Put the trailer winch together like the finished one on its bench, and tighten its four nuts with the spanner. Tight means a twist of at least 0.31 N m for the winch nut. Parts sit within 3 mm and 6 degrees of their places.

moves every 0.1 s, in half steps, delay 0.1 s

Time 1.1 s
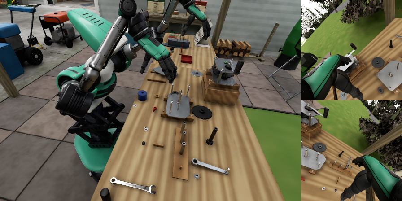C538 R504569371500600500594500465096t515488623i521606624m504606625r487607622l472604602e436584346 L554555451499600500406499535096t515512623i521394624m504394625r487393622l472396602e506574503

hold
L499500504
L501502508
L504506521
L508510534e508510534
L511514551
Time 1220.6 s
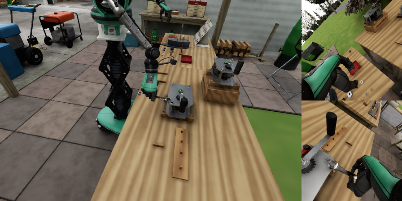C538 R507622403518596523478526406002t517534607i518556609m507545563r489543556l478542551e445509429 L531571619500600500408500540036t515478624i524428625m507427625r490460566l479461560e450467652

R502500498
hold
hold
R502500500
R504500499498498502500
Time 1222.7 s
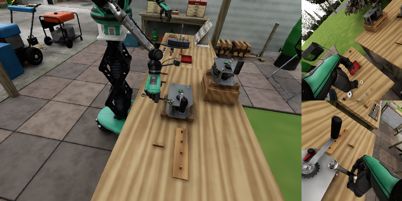C538 R511622401518596521479524405002t517534607i518556609m507545563r489543556l478542551e446512428 L531571619500600500408500540036t515478624i524428625m507427625r490460566l479461560e450467652

hold
hold
R502500502500504500500
R501500504500506500500t502506496i501496497
R503500507500506500500
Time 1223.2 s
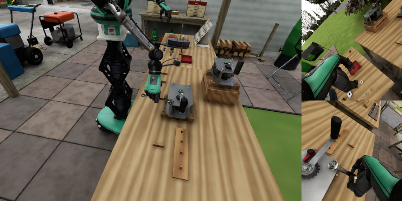C538 R511623401518596520477524406002t517534607i518556609m507545563r489543556l478542551e446513428 L531571619500600500408500540036t515478624i524428625m507427625r490460566l479461560e450467652

R503498505500506500500
R503498505500508500500
R501498504500508500500
R501500504500506500500
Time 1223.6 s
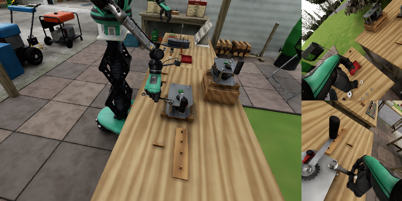C538 R511622402519596519472524407002t518534606i519557608m507545563r489543556l478542551e446514428 L531571619500600500408500540036t515478624i524428625m507427625r490460566l479461560e450467652

R503500505500506500500
R503500505500506500500
R503498505500508500500
R503498505500508500500
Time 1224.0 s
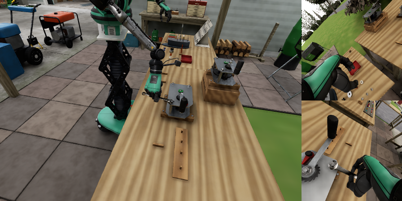C538 R511623403520596518468524408002t518534606i519557608m507545563r489543556l478542551e446514428 L531571619500600500408500540036t515478624i524428625m507427625r490460566l479461560e450467652

R503498505500506500500
R503500505500506500500
R503500505500506500500
R503498505500508500500
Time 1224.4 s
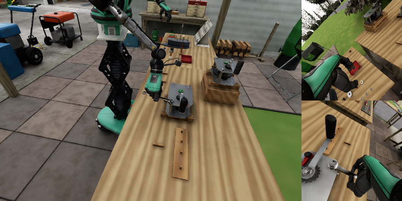C538 R512623404521596517464524410002t518534606i519557608m507545563r489543556l478542551e446515427 L531571619500600500408500540036t515478624i524428625m507427625r490460566l479461560e450467652

R503498505500508500500
R503500505500506500500
R503500505500506500500
R503498505500506500500
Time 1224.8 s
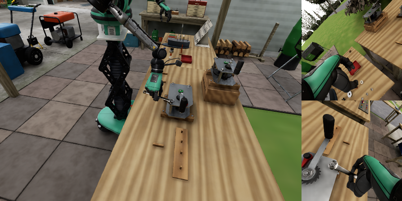C538 R512622405522596516459524412002t518534606i519557608m507545563r489543556l478542551e447517427 L531571619500600500408500540036t515478624i524428625m507427625r490460566l479461560e450467652

R503498505500506500500
R503500505500506500500
R503500505500508500500
R503500505500508500500
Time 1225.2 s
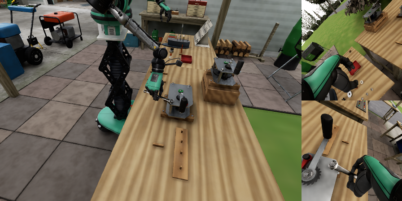C538 R513622406523596515455524414002t518534606i519557608m507545563r489543556l478542551e447518427 L531571619500600500408500540036t515478624i524428625m507427625r490460566l479461560e450467652

R503498505500506500500
R503498505500506500500
R503500505500506500500
R503500505500508500500
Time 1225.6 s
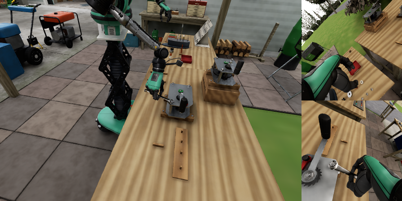C538 R513622406523596514451524416002t518534606i519557608m507545563r489543556l478542551e447519427 L531571619500600500408500540036t515478624i524428625m507427625r490460566l479461560e450467652

R504500503500508500500
R504498503500506500500
R503500505500506500500
R503500505500506500500
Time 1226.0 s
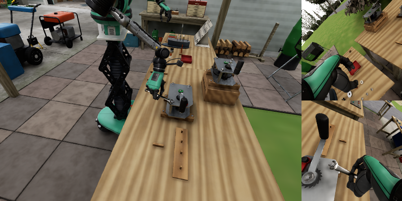C538 R513622407524596513447524419002t518534606i519557608m507545563r489543556l478542551e447520427 L531571619500600500408500540036t515478624i524428625m507427625r490460566l479461560e450467652

R503500505500508500500
R503498505500508500500
R503498505500506500500
R504500503500506500500
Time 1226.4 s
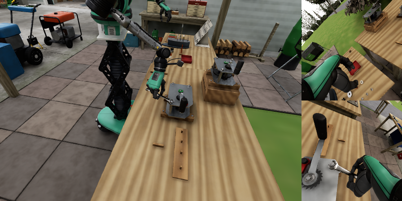C538 R514622408525596512443524422002t518534606i519557608m507545563r489543556l478542551e447521427 L531571619500600500408500540036t515478624i524428625m507427625r490460566l479461560e450467652

R504500503
hold
hold
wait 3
R502500502500504500500
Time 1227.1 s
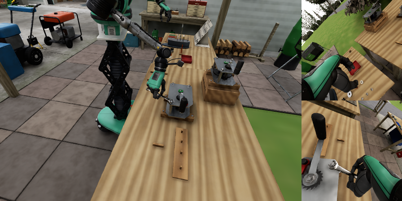C538 R514622408525596511441524423002t518534606i519557608m507545563r489543556l478542551e447522427 L531571619500600500408500540036t515478624i524428625m507427625r490460566l479461560e450467652

R504500503500506500500
R505500505500508502500
R505498505500508502500
R505498505500508500500
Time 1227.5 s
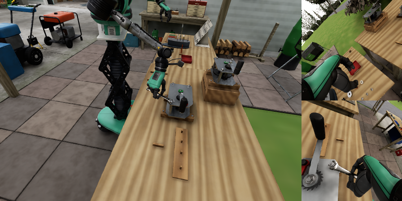C538 R515622409525596510438524425002t518534606i519557608m507545563r489543556l478542551e448524427 L531571619500600500408500540036t515478624i524428625m507427625r490460566l479461560e450467652

R505500505500508500500
R505500505500510500500t501505498i501495498
R505498505500510500500
R505498505500508500500
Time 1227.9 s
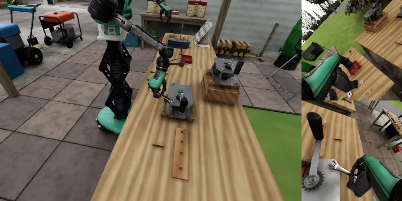C538 R515623409526596509434524429002t518534606i519557608m507545563r489543556l478542551e448526427 L531571619500600500408500540036t515478624i524428625m507427625r490460566l479461560e450467652

R505500505500508500500
R503500505500508500500
R503500505500508500500
R505500505500508500500
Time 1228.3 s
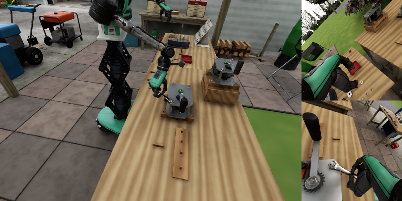C538 R516622410526596507430524433001t518535606i519557608m507545563r489543556l478542551e448528427 L531571619500600500408500540036t515478624i524428625m507427625r490460566l479461560e450467652

R505500505500510500500
R506498503500510500500
R506498503500508500500
R505500505500508500500
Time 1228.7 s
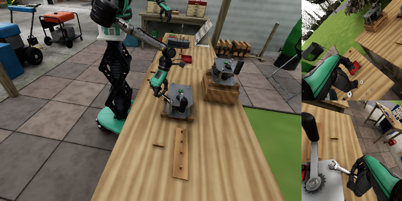C538 R517622411527596506425524438001t518535606i519557608m507545563r489543556l478542551e449531427 L531571619500600500408500540036t515478624i524428625m507427625r490460566l479461560e450467652

R505500505500508500500
R506500503500506500500
hold
hold
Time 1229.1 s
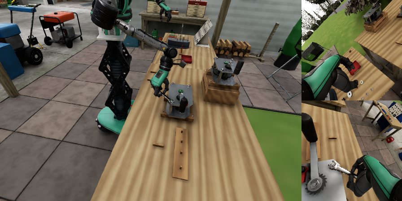C538 R518623412527596504422525442001t518535606i519557608m507545563r489543556l478542551e449533427 L531571619500600500408500540036t515478624i524428625m507427625r490460566l479461560e450467652

hold
hold
hold
R502500500500504500500
R506498503500508500500
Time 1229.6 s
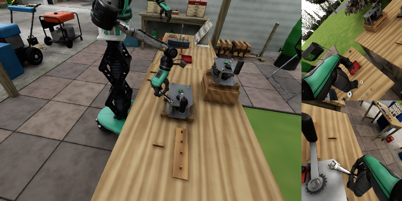C538 R518623412527596504422525442001t518535606i519557608m507545563r489543556l478542551e449533427 L531571619500600500408500540036t515478624i524428625m507427625r490460566l479461560e450467652

R507498505500512500500
R507498505500512500500
R507500505500512500500
R507500505500512500500
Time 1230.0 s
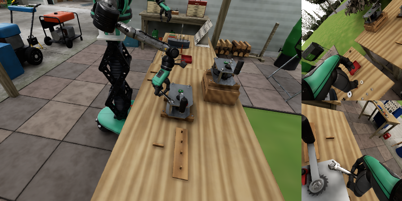C538 R519622412528596502417525450001t518535606i519557608m507545563r489543556l478542551e450536428 L531571619500600500408500540036t515478624i524428625m507427625r490460566l479461560e450467652

R507500505500514500500
R509500506500512502500
R509498506500512502500
R509500506500512500500
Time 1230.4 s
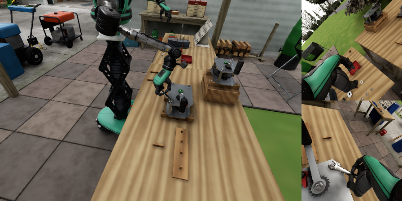C538 R520623413527596500413524456001t518535606i519557608m507545563r489543556l478542551e451539428 L531571619500600500408500540036t515478624i524428625m507427625r490460566l479461560e450467652

R509498506498514500500
R509498506498514500500
R509498506500512500500
R509500506500512500500
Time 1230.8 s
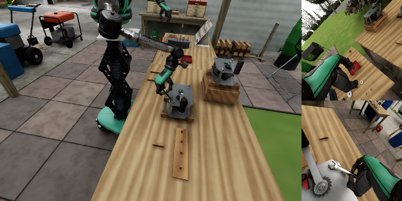C538 R522622414527596496410524465001t518535606i519557608m507545563r489543556l478542551e453543429 L531571619500600500408500540036t515478624i524428625m507427625r490460566l479461560e450467652

R509500504500512500500
R508500503500512500500
R509498504500512500500
R511500504500514500500e506532511
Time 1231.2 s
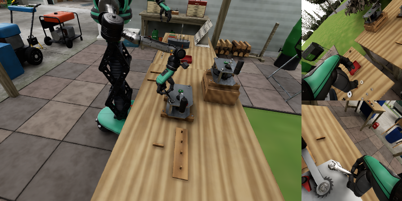C538 R523622414527596494407524472001t518535606i519557608m507545563r489543556l478542551e455546430 L531571619500600500408500540036t515478624i524428625m507427625r490460566l479461560e450467652

R511500504500514500500e505544515
R509500504500512500500e503550519
R506500503500510500500e503538517
hold
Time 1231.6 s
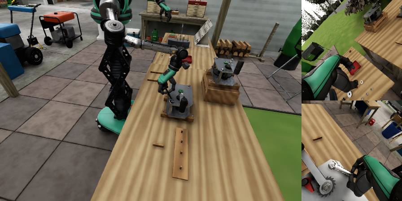C538 R525622415526596492405524481001t518535606i519557608m507545563r489543556l478542551e456553433 L531571619500600500408500540036t515478624i524428625m507427625r490460566l479461560e450467652

hold
hold
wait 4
R500498500500498500500
R496498499500492500500
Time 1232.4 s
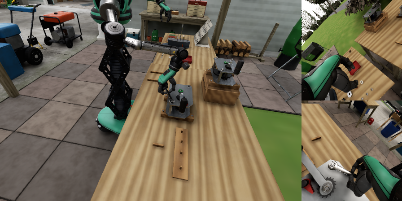C538 R525623415526596492405524483001t518535606i519557608m507545563r489543556l478542551e456556434 L531571619500600500408500540036t515478624i524428625m507427625r490460566l479461560e450467652

R494498499500488500500
R492500499500488500500
R494500501500490500500
R495500503
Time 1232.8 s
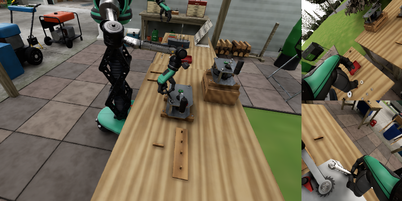C538 R524622415527596494406525476001t518534607i519557608m507545563r489543556l478542551e454554433 L531571619500600500408500540036t515478624i524428625m507427625r490460566l479461560e450467652

R499498508
R499498508
R500498510
R500498510
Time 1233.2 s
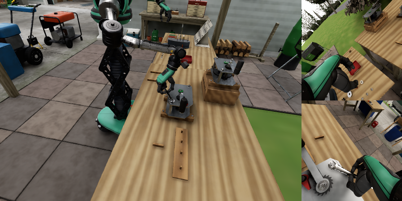C538 R524623416527596494407524474001t518534607i519557608m507545563r489543556l478542551e453553433 L531571619500600500408500540036t515478624i524428625m507427625r490460566l479461560e450467652

R500498512
R498498512
R498498510
hold
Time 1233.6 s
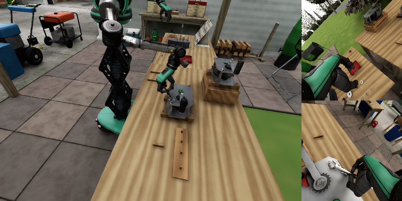C538 R524622418527596494407524474002t518534607i519557608m507545563r489543556l478542551e453554433 L531571619500600500408500540036t515478624i524428625m507427625r490460566l479461560e450467652

R500498502
hold
R500498500
hold
R498498502500496500500
R494496501500490500500
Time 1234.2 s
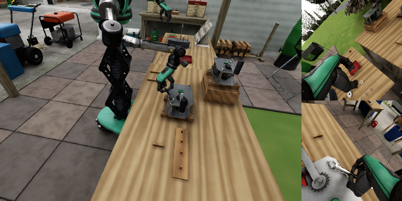C538 R523622419527596494407524474002t518534607i519557608m507545563r489543556l478542551e453554433 L531571619500600500408500540036t515478624i524428625m507427625r490460566l479461560e450467652

R489494502500484500500
R484494497500478500500
R479496494500470500500
R476498489500464500500
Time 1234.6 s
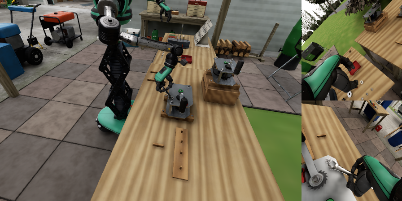C538 R521621419527596498411524462002t518534607i519557608m507545563r489543556l478542551e450550431 L531571619500600500408500540036t515478624i524428625m507427625r490460566l479461560e450467652

R472496485500462500500
R475498483500462500500
R478498486500462500500
R479498484502462500500
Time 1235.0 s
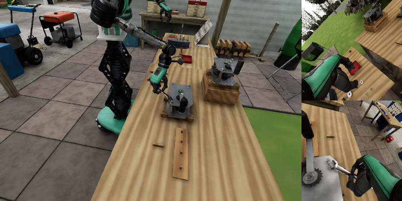C538 R515622416527596505426524437002t518534607i519556608m507545563r489543556l478542551e450524427 L531571619500600500408500540036t515478624i524428625m507427625r490460566l479461560e450467652

R477496480502462500500
R478496476500462500500
R478498474500462500500
R481498472500462500500
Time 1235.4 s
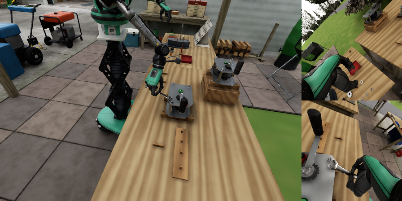C538 R511621412525596512443524421002t518534607i519556608m507545563r489543556l478542551e453511429 L531571619500600500408500540036t515478624i524428625m507427625r490460566l479461560e450467652

R483498472500462500500
R487498473500462502500
R489498472500462502500
R491498470500462500500
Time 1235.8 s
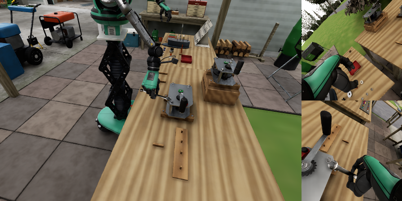C538 R507621406519596519470524408001t518534607i519556608m507545563r489543556l478542551e452504431 L531571619500600500408500540036t515478624i524428625m507427625r490460566l479461560e450467652

R492498468500462500500e503482507
R492500468500462500500
R494498468498462500500
R498498469498462498500
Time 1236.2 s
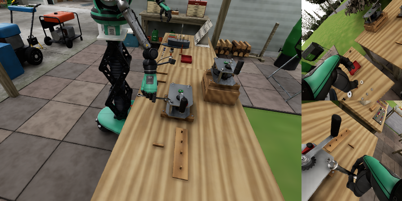C538 R506621400514596524493525403001t518534607i519556608m507545563r489543556l478542551e453502432 L531571619500600500408500540036t515478624i524428625m507427625r490460566l479461560e450467652

R500498469500462500500
R501500470500462500500
R506500469500462500500
R508500469500462500500
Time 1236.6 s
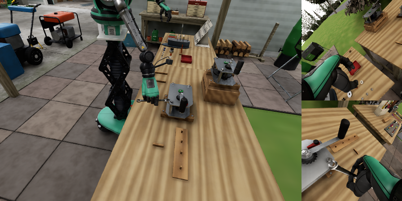C538 R506621394506596527523525406001t518534607i519556608m507545563r489543556l478542551e452503431 L531571619500600500408500540036t515478624i524428625m507427625r490460566l479461560e450467652

R510498469500462500500
R510496469500462500500
R512498470498462500500
R513500472498462500500
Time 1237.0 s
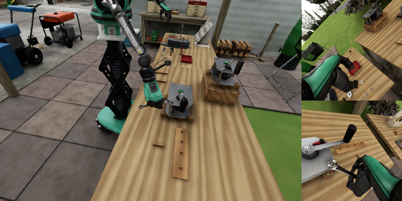C538 R507621388500596528544525414001t518534607i519556608m507545563r489543556l478542551e448507429 L531571619500600500408500540036t515478624i524428625m507427625r490460566l479461560e450467652

R513500476500462500500
R516500481500466500500
R515500484498472500500
R512500490498478500500
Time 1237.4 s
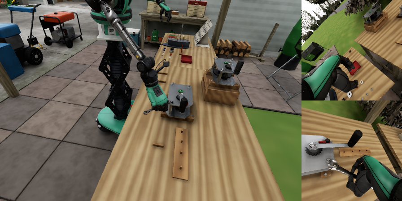C538 R510622383493596527565525428001t518534607i519556608m507545563r489543556l478542551e444518427 L531571619500600500408500540036t515478624i524428625m507427625r490460566l479461560e450467652

R509500494500486500500
R505500497500492500500
hold
hold
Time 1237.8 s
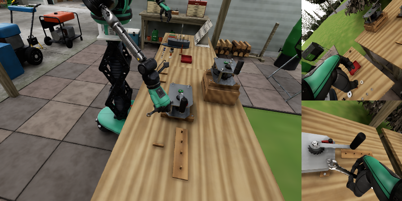C538 R512622382491596526570524433001t518534607i519556608m507545563r489543556l478542551e444520427 L531571619500600500408500540036t515478624i524428625m507427625r490460566l479461560e450467652

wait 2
R502500500502502500500
R504500501
R506500501504502503500
R504500503504502503500
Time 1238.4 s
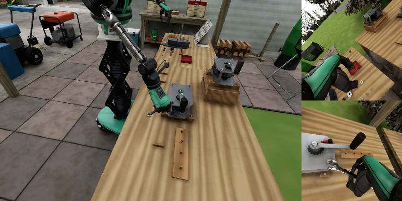C538 R512622382491596527569525433001t518534607i519556608m507545563r489543556l478542551e444521427 L531571619500600500408500540036t515478624i524428625m507427625r490460566l479461560e450467652

R504502503
R504500503502500500500
R504500503
R506498503
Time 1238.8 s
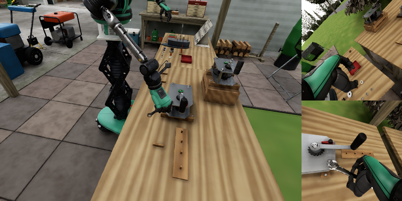C538 R513622382490595529569528433001t518534607i519556608m507545563r489543556l478542551e445522427 L531571619500600500408500540036t515478624i524428625m507427625r490460566l479461560e450467652

hold
R504498503
R504500503
R504500503
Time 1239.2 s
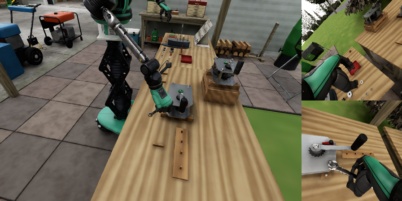C538 R514622383490595529569528433001t518534607i519556608m507545563r489543556l478542551e445523427 L531571619500600500408500540036t515478624i524428625m507427625r490460566l479461560e450467652

R504500503
R504498503
R504500503
R504500503
